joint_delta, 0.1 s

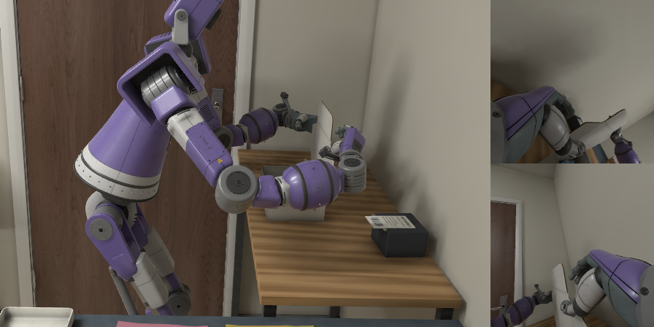R joints 59 34 -31 77 140 -68 -39, 501 -73 250, -34 88 -32, 59 47 66, 42, tips 15 18 124, 21 75 125, 4 75 125, -12 76 121. L joints 39 18 32 80 96 -94 15, 478 263 188, -12 -99 0, -99 12 0, 57, tips 14 -11 124, 21 -82 125, 4 -82 125, -13 -83 121. Torso joints 476. Base. Camera 222 -1705 748, 2 94 -33, 100 0 6

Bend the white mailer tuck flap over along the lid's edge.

R499488493510491523512501t500500500i500500500m500500500r500500500 L500500500500500500500501t500501500i500500500r500500500 B500500500
